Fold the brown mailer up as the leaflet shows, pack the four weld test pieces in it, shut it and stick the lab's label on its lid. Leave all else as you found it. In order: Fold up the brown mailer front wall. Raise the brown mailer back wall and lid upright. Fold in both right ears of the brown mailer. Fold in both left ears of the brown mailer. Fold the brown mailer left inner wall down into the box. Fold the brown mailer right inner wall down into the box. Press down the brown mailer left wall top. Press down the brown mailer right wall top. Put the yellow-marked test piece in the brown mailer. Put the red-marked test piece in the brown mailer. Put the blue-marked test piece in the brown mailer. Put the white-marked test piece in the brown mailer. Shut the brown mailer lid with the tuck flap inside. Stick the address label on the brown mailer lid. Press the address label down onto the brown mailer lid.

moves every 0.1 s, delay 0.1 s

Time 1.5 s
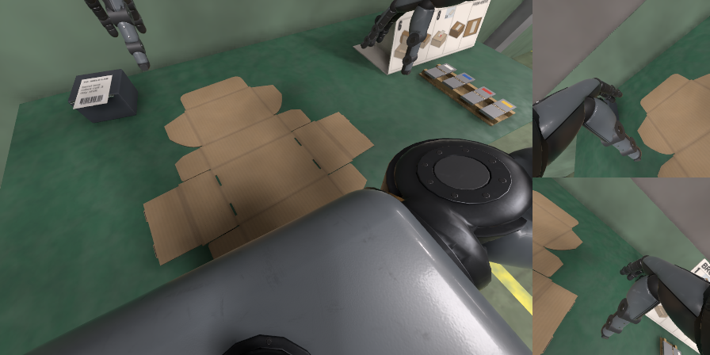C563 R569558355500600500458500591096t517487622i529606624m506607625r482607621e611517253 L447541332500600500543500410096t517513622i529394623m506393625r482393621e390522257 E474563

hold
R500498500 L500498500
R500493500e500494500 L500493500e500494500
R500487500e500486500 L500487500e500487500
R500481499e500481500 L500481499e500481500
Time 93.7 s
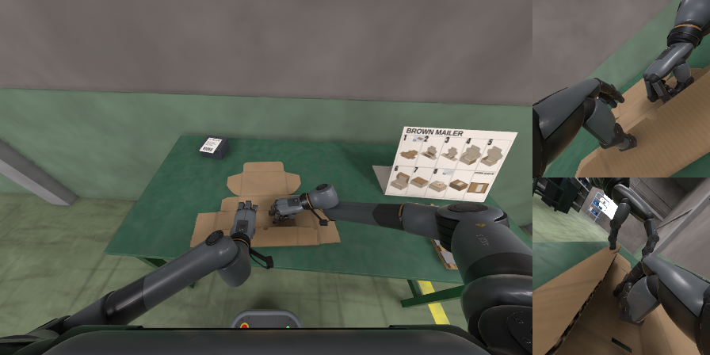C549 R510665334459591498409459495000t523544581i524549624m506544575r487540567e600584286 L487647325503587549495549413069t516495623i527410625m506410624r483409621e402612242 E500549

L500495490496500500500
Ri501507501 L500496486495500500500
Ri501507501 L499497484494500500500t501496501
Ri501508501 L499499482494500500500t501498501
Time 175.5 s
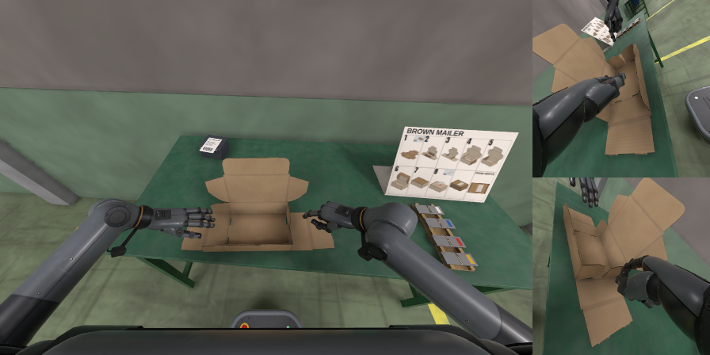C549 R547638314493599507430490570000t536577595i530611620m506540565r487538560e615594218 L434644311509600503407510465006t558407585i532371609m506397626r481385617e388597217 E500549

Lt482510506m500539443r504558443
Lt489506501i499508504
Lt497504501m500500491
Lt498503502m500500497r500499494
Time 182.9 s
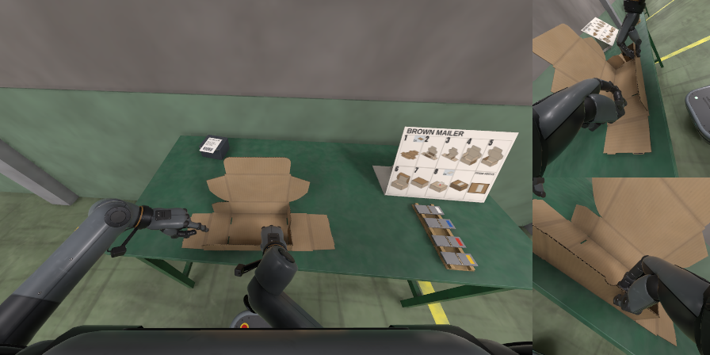C549 R502654304500600507499493600000t517537623i524551625m506552623r487551621e566624215 L434644311509600503407510465000t535423594i530390620m506460565r487463559e388597217 E500549

R501504500
R500505499
hold
hold
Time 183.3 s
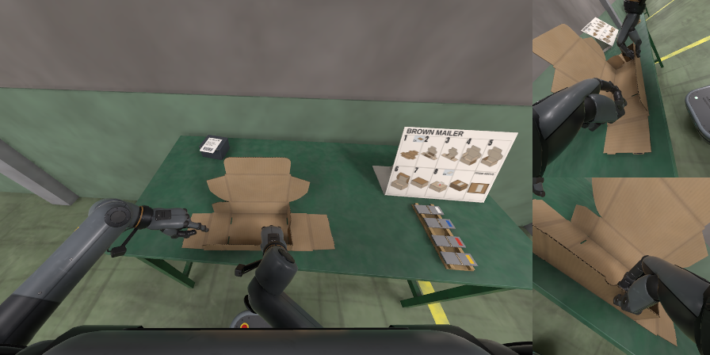C549 R502654304500600507499493600000t517538623i524551625m506552623r487551621e566624215 L434644311509600503407510465000t535423594i530390620m506460565r487463559e388597218 E500549

hold
Rm500495498r500495497 L497502489500500499500
L494504476501501498500
L493504471501502497500
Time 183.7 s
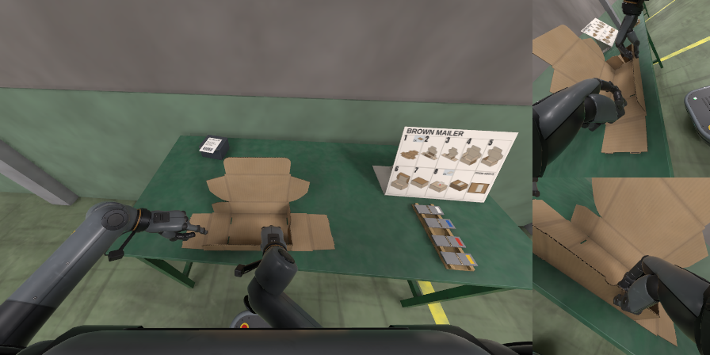C549 R502654304500600507499493600000t517537623i524551625m506551623r487551621e566624215 L433645306511599504407511466000t535423594i530390620m506460565r487463559e389595212 E500549

R501504499 L494506473501502497500
L497516484500500498500
L499525495
R500504501 L501529500500498500500
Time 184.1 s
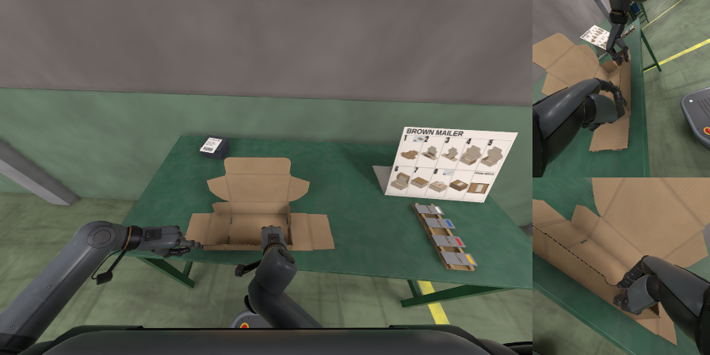C549 R502654304499600507499493600000t517537623i524551625m506551623r487551621e566624215 L431651298514599505407515467000t535423594i530390620m506460565r487463559e392595205 E500549

L502528500500497500500
L502523500500497500500
L502519503
L503517504500498500500
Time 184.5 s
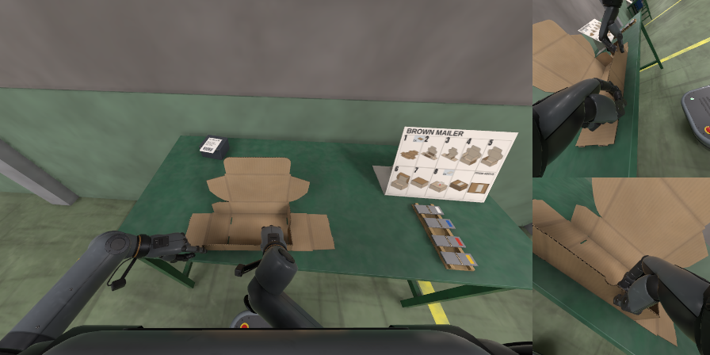C549 R502654304500600507499493600000t517537623i524551625m506551623r487551621e566624215 L432662299514599505408515463000t535423594i530390620m506460565r487463559e394598205 E500549

L502516504500498500500
Ri499482491m500496498r500496498 L501510502
hold
L500500500
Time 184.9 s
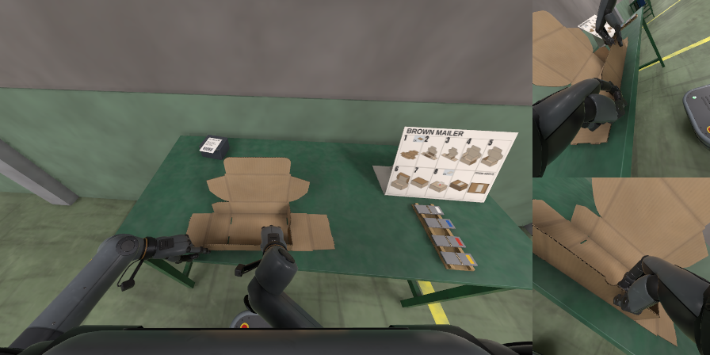C549 R502654304500600507499493600000t517537623i524551624m506551623r487551621e566624215 L433666299514599506409515462000t535423594i530390620m506460565r487463559e395600206 E500549

hold
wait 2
L500500507500499501500
L501501514499499501500
L503500518
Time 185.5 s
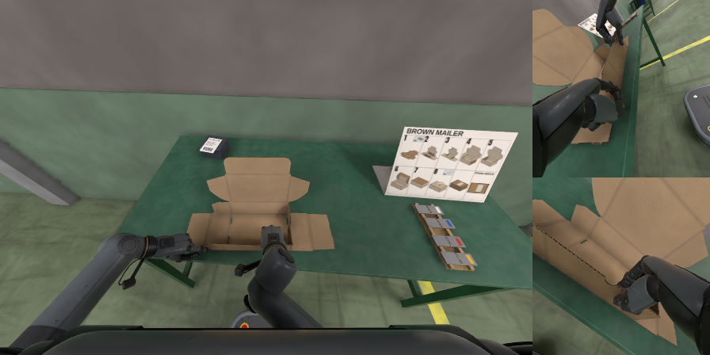C549 R502654304500600507500493600000t517537623i524551624m506551623r487551621e566624215 L433666302513599505409514461000t535423594i530390620m506460565r487463559e395601208 E500549

L504499518
L505499516
L506500515
L507500512
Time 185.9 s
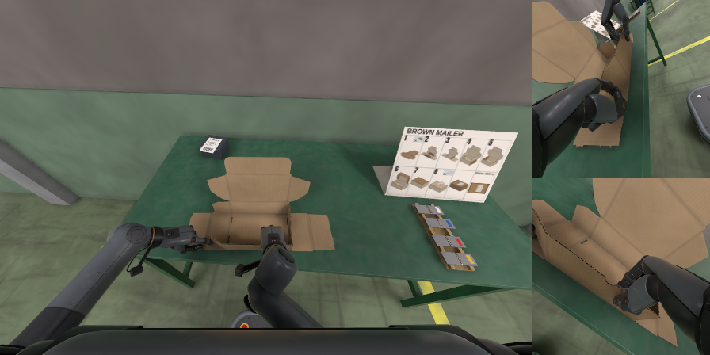C549 R502654304500600507500493600000t517538623i524551624m506551623r487551621e566624215 L435666309513599505409514461000t535423594i530390621m506460565r487463559e395603215 E500549

L506500510
Rt505529487m500497499 L506501509
L506501509
L506500508
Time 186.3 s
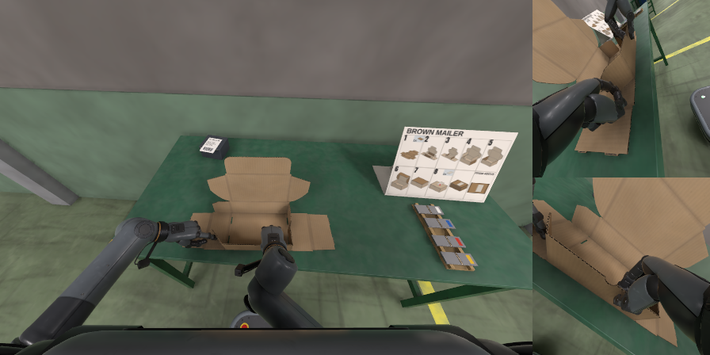C549 R502654304500600507500493600000t517538623i524551624m506552624r487551621e566624215 L438666313513599505409514461000t535423594i529390621m506460565r487463559e395605218 E500549

L507500507500501500500
L508500506
L508500506500501500500
L508500506500501500500
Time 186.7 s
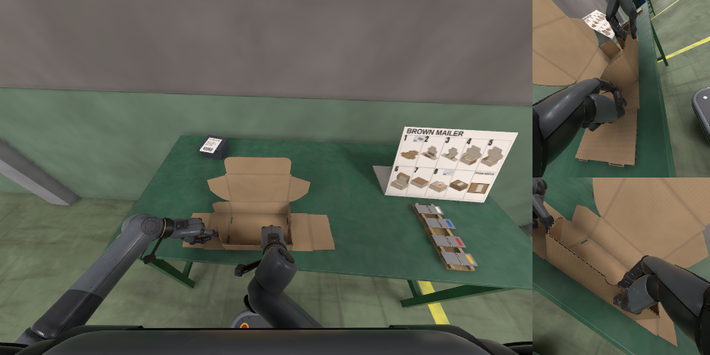C549 R502654304500600507500493600000t517538623i524551625m506552624r487551621e566624215 L441666315513599505408514462000t535423594i529391621m506460565r487463559e396606221 E500549

L509501505500502500500
L509501505500502500500
L509500505500502500500
L509500504500503500500
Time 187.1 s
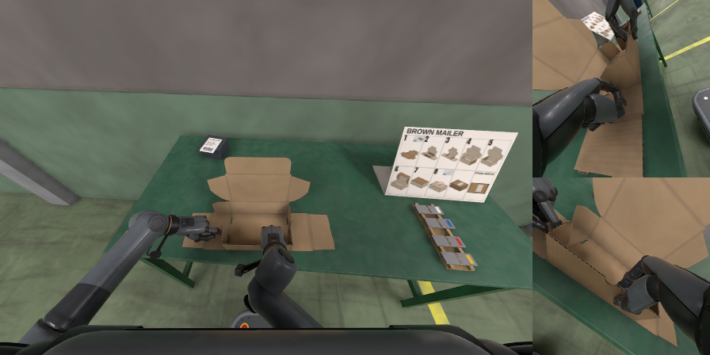C549 R502654304500600507500493600000t517538623i524551625m506552624r487551621e566624215 L445666317513599504407514465000t535423594i529391621m506460565r487463559e397608225 E500549

L509500503500504500500i500498499
L509500503500503500500
L509500502500503500500
L509500502500504500500
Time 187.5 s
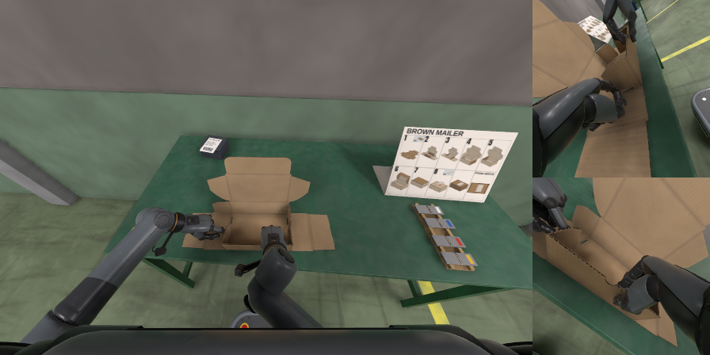C549 R502654304500600507500493600000t517538623i524551625m506552624r487551621e566624215 L448666318513599504406514470000t535423594i529390621m506460565r487463559e397609228 E500549

L509500502500505500500
L509500501500505500500
L508500501500504500500i500498500
L508500500500504500500
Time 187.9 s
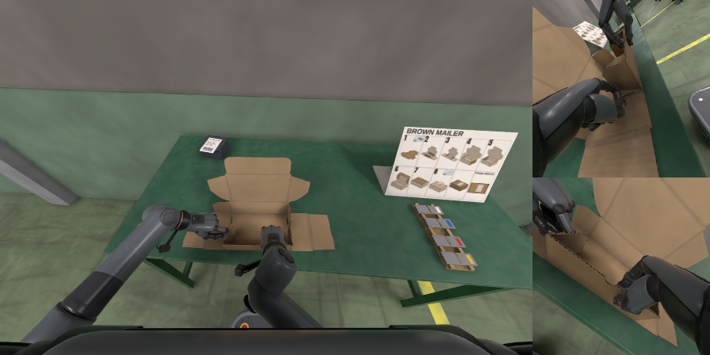C549 R502654304500600507500493600000t517538623i524551625m506552624r487551621e566624215 L452666319513599503404514476000t535423594i530390620m506460565r487463559e397609231 E500549

Rt505529486i498481490m500497499 L508500499500505500500
L508500499500505500500i500498499
L507500499500504500500i500497499
L505500499
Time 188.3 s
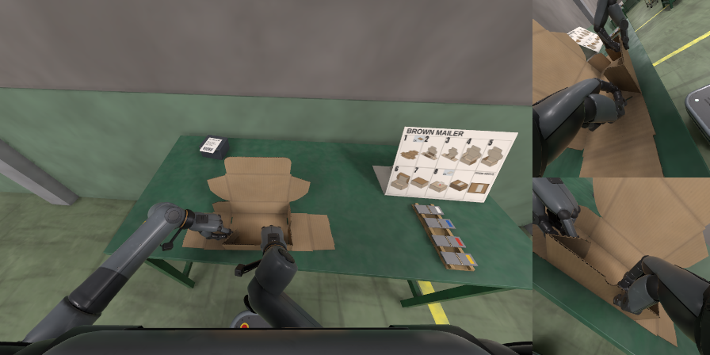C549 R502654304500600507500493600000t517538623i524551624m506552624r487551621e566624215 L455666318513599502402513483000t535423594i530389621m506460565r487463559e398609233 E500549

L502500500500501500500i500498499
Li500497498
hold
Li500499499
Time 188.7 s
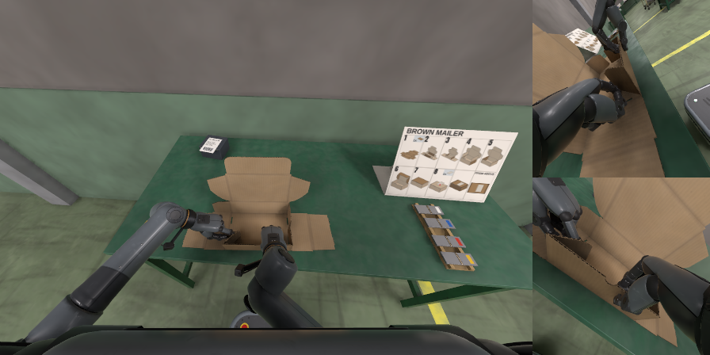C549 R502654304500600507500493600000t517538623i524551624m506552624r487551621e566624215 L456666318513599502402513484000t535423594i530388620m506460565r487463559e398609234 E500549

Li500501500
hold
L495499501500498500500
L489499502500495499500i500501501
L487499502500494499500
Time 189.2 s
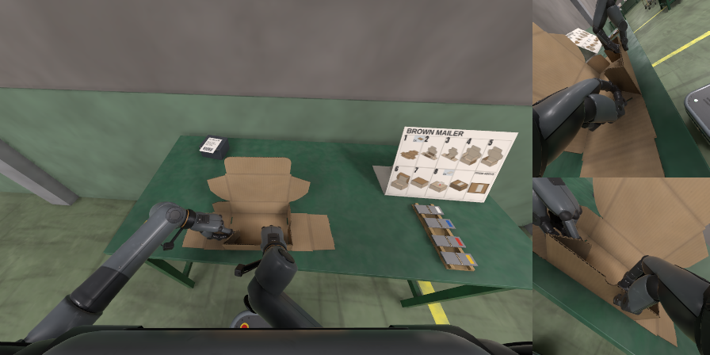C549 R502654304500600507500493600000t517538623i524551624m506552624r487551621e566624215 L454666319513599503403514481000t535423594i530389620m506460565r487463559e397609232 E500549

L487499501500494500500
L486499500500494500500i500501500
L485500498500495500500
L485500497500495500500
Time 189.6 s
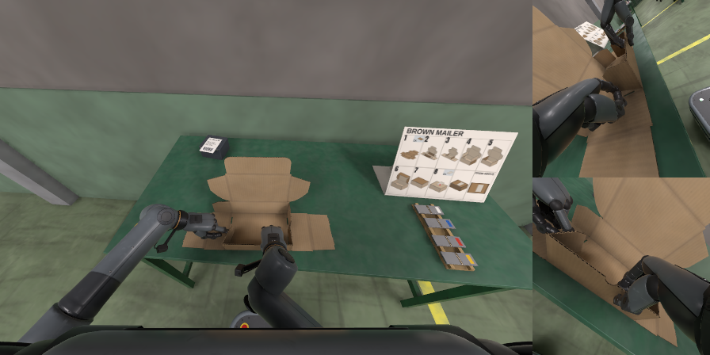C549 R502654304500600507500493600000t517538623i524551624m506552624r487551621e566624215 L448665319514599504405514473000t535423594i529390621m506460565r487463559e396608228 E500549

L484500498500496500500i500499500
L481499505
L477498513500501500500
L476498518500502500500
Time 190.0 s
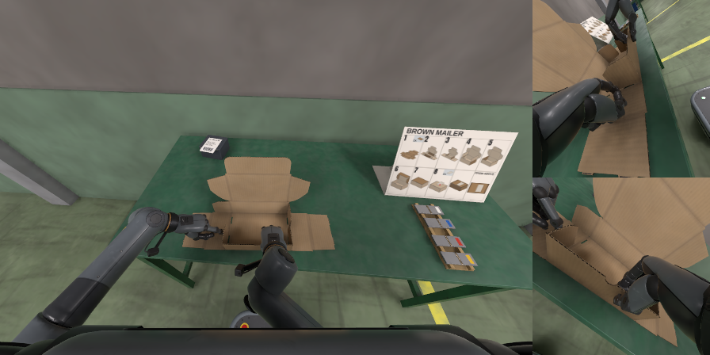C549 R502654304500600507500493600000t517538623i524551624m506552624r487551621e566624215 L440665320514599504406515469000t535423594i530390621m506460565r487463559e394606228 E500549

L476499520500503500500
L478500525499504500500
L481500531500504500500
L483500534500504500500
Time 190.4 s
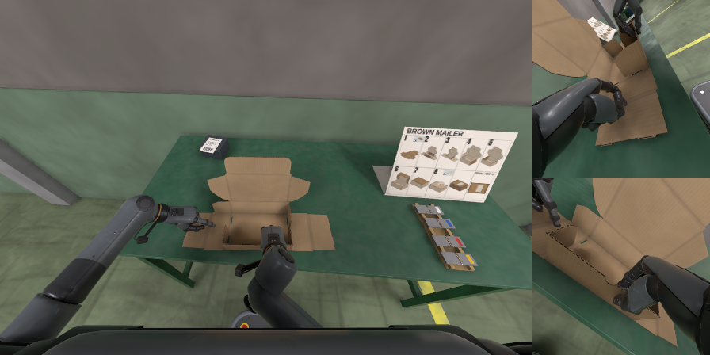C549 R502654304500600507500493600000t517538623i524551624m506552624r487551621e566624215 L430665329514599503405515473000t535423594i530390621m506460565r487463559e394605240 E500549

L484500534500504500500
L491500529500504501500
L500501523500503501500
L503501520500502500500
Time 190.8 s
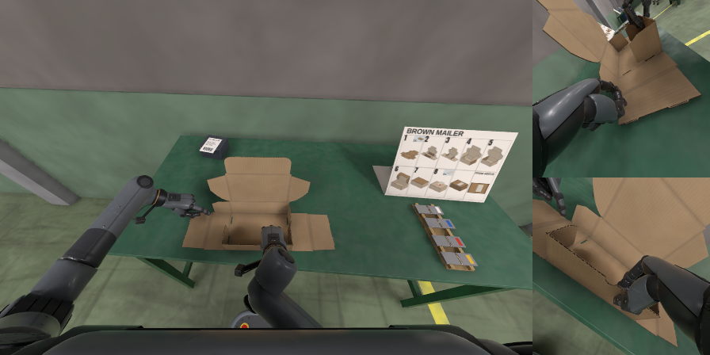C549 R502654304500600507500493600000t517538623i524551624m506552624r487551621e566624215 L425665342514599502403515479000t535423594i530390621m506460565r487463559e396604254 E500549

L503501518500502500500
L502501512
hold
hold
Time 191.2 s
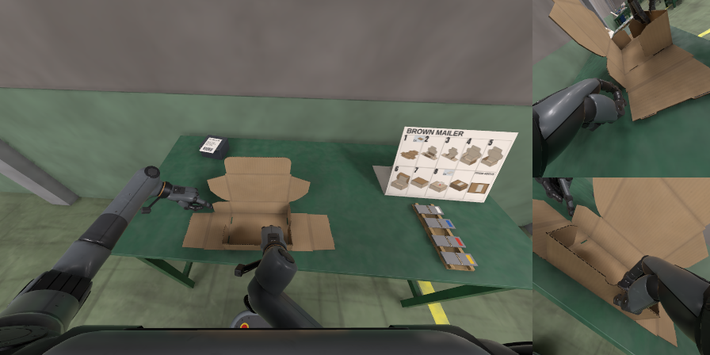C549 R502654304500600507500493600000t517538623i524551624m506552624r487551621e566624215 L426665348515599502403515481000t535423594i530390621m506460565r487463559e398604260 E500549

hold
L504500499
L509500498
L511501498
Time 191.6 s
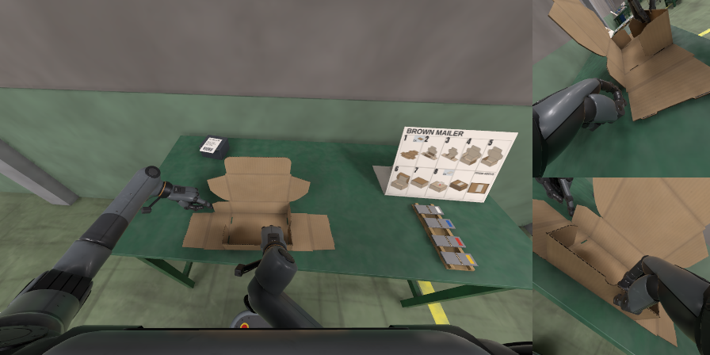C549 R502654304500600507500493600000t517538623i524551624m506552624r487551621e566624215 L428665348514599502403515481000t535423594i530390621m506460565r487463559e399604260 E500549

L511501498501500501500
L510501498
L510500498
L507500496
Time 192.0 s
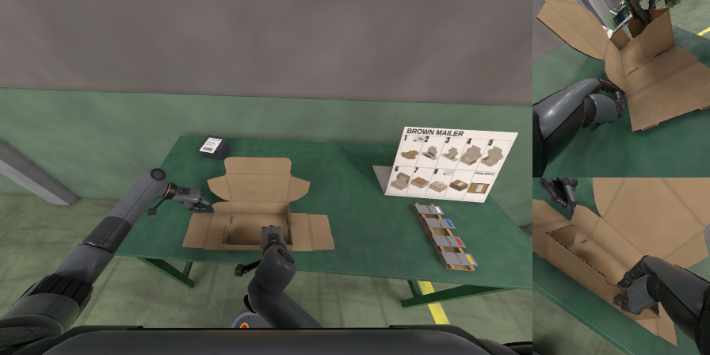C549 R502654304500600507500493600000t517538623i524551624m506552624r487551621e566624215 L432665347513599503403514481000t535423594i530390621m506460565r487463559e399606258 E500549

L503501492
L500501490
L500501490
L500500491500499500500
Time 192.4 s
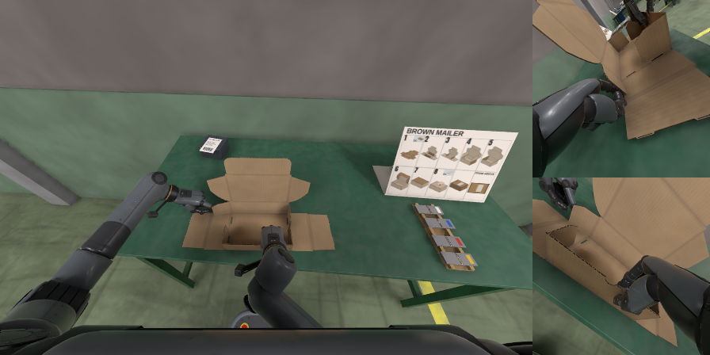C549 R502654304500600507500493600000t517538623i524551624m506552624r487551621e566624215 L433665344514599503403514481000t535423594i530390621m506460565r487463559e398606254 E500549

Rt506528487i498480490r500497499 L501500490
L501500490500498500500
L502500490500498500500
L503500491500498500500
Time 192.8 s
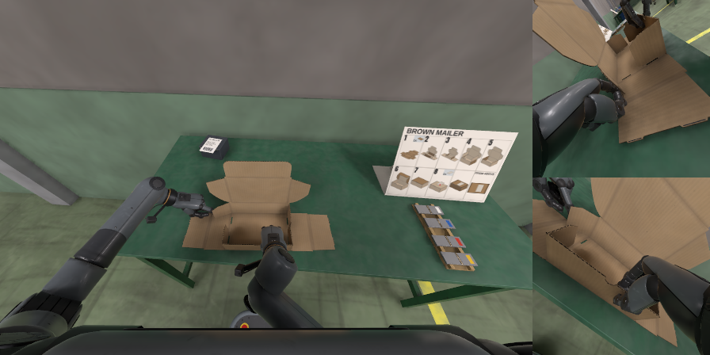C549 R502654304500600507500493600000t517538623i524551624m506552624r487551621e566624215 L434665339513599503403514479000t535423594i530390621m506460565r487463559e396607249 E500549

L505500491500498500500i500501499
L505501491499498500500
L505501491500498500500
L506500492500498500500i500499500
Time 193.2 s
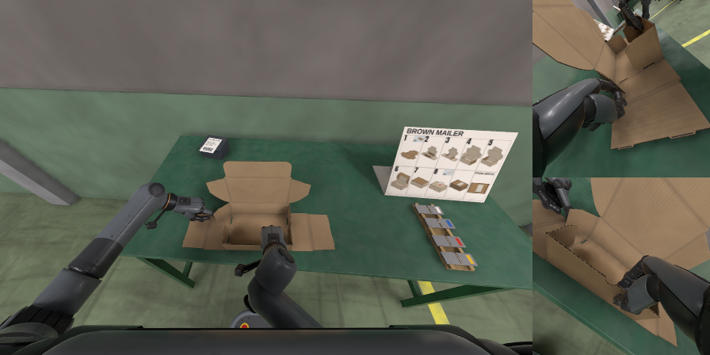C549 R502654304500600507500493600000t517538623i524551624m506552624r487551621e566624215 L435665335513599503404513476000t535423594i529391620m506460565r487463559e396607244 E500549

L507499492500498500500i500498500
L507500493500498500500
L507500493500498499500i500499500
L508500493500497499500
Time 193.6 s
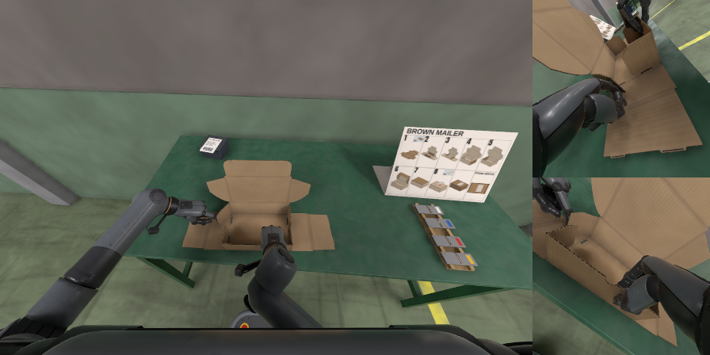C549 R502654304500600507500493600000t517538623i524551624m506552624r487551621e566624215 L438665332513599504405513472000t535423594i530390620m506460565r487463559e396608240 E500549

L508500494500497500500
L509501494500497500500
L509501494500497500500i500499500
L509501495500497500500
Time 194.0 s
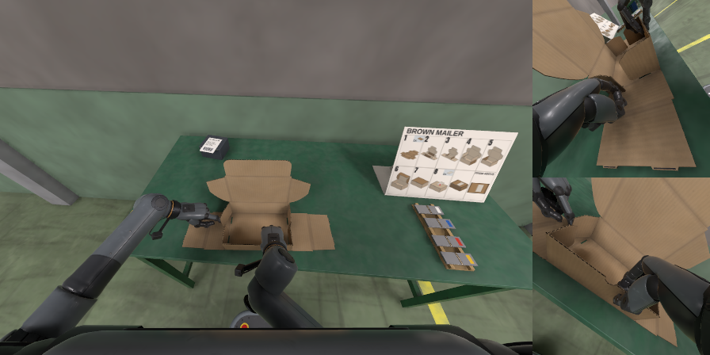C549 R502654304500600507500493600000t517538623i524551624m506552624r487551621e566624215 L442665329513599505406514468000t535423594i529391621m506460565r487463559e397608236 E500549

L510500496500497500500
L510500496500496500500
L510500497500496500500
L510500498500497500500
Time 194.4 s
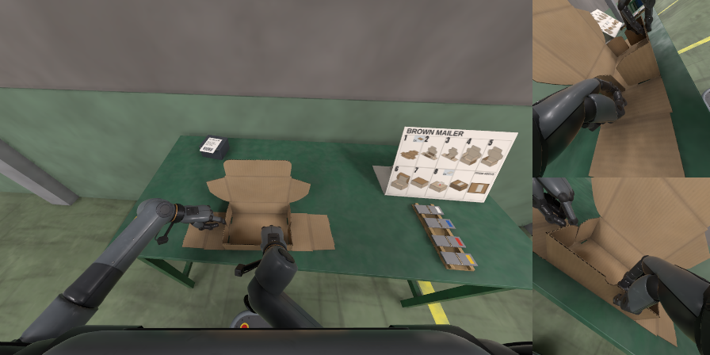C549 R502654304500600507500493600000t517538623i524551624m506552624r487551621e566624215 L446665327513599505408514462000t535423594i529391621m506460565r487463559e398609233 E500549

L511500499500497500500i500498499
L511500499500497500500
L511500500500497500500
L511500501500497500500
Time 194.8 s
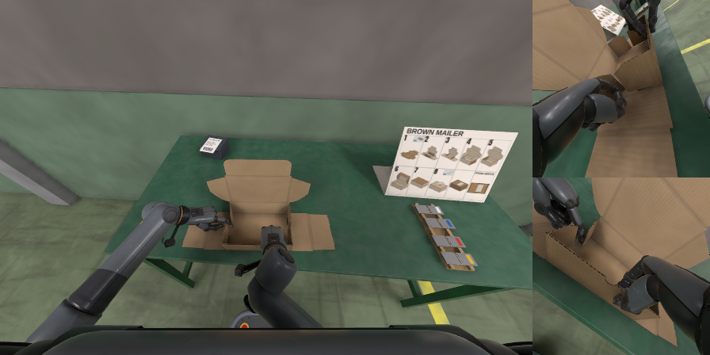C549 R502654304500600507500493600000t517538623i524551624m506552624r487551621e566624215 L450665327513599506410514458000t535423594i530390621m506460565r487463559e399611231 E500549

L511501503500497500500
L511501503500498500500
L511500504500498500500
hold
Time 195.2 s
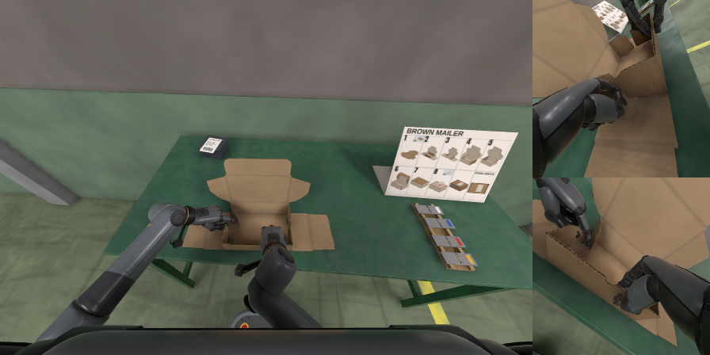C549 R502654304500600507500493600000t517538623i524551624m506552624r487551621e566624215 L455666327512599506412514455000t535423594i530390621m506460565r487463559e402613232 E500549

L503500501
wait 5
L500501501
Rt504528487i498479489m500498499r500496498 Li500498499
hold
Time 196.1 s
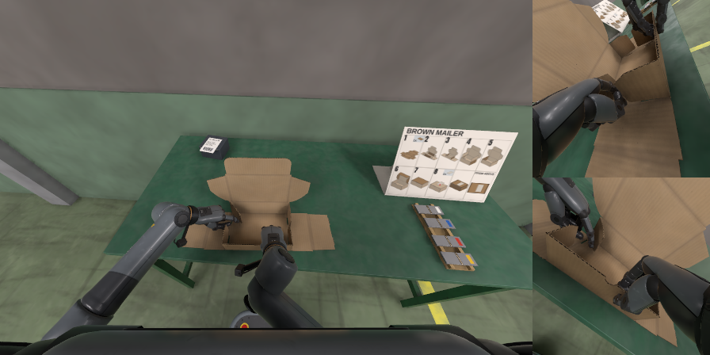C549 R502654304500600507500493600000t517538623i524551624m506552624r487551621e566624215 L456666328512599507412514454000t535423594i530390620m506460565r487463559e402613232 E500549

hold
L494500500500501500500
L487500499500502500500
L485501498499502500500i500499500
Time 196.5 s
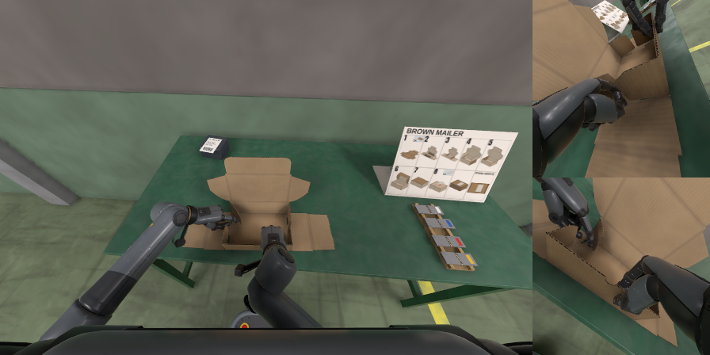C549 R502654304500600507500493600000t517538623i524551624m506552624r487551621e566624215 L454665328513599507412514456000t535423594i530389620m506460565r487463559e401612232 E500549

L486501498499502500500
L486500500500503500500
L485499503500503500500i500501500e496498503
L484498504500503500500
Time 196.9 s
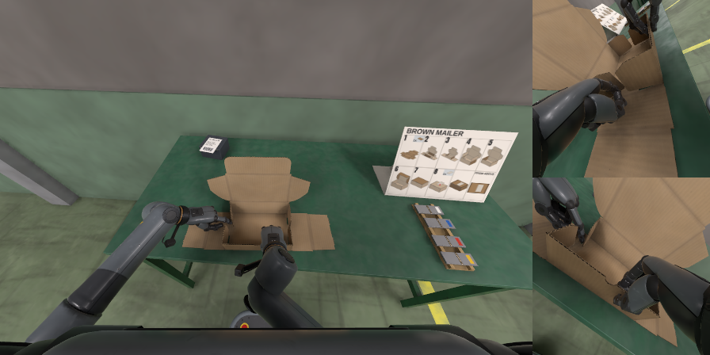C549 R502654304500600507500493600000t517538623i524551624m506552624r487551621e566624215 L447665328513599506410514459000t535423594i530389620m506460565r487463559e398610232 E500549

L483498503500504500500
L479492499501507498500
L475486496501510495500
L474484494502511493500
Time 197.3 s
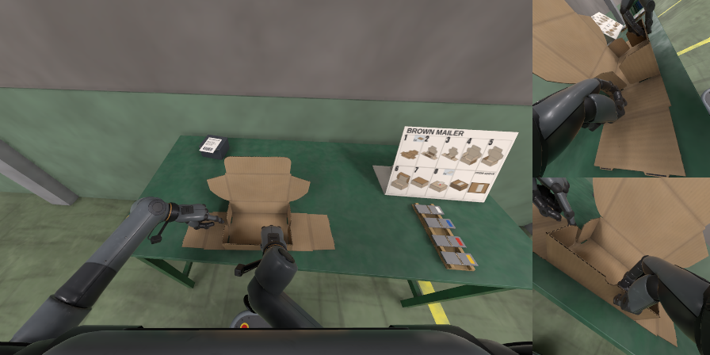C549 R502654304500600507500493600000t517538623i524551624m506552624r487551621e566624215 L439662327517598506407518469000t535423594i530390620m506460565r487463559e394607233 E500549

L474484495502512493500
L475486496501511493500
L476488499500510493500
L477489499500509492500
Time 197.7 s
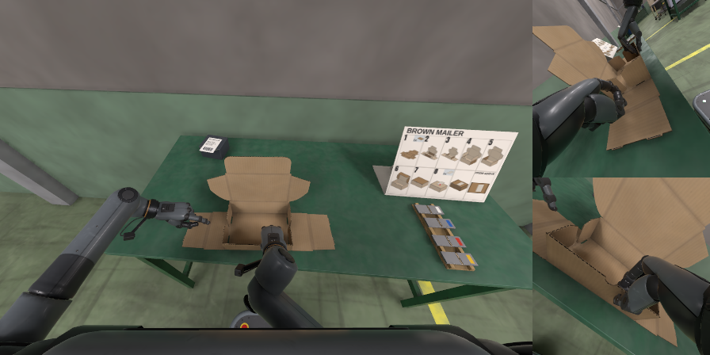C549 R502654304500600507500493600000t517538623i524551624m506552624r487551621e566624215 L428655325528596505405529485000t535423594i530390620m506460565r487463559e391603236 E500549

L477488499500509492500
L477487499500509493500
L478488499500509493500
L487493499
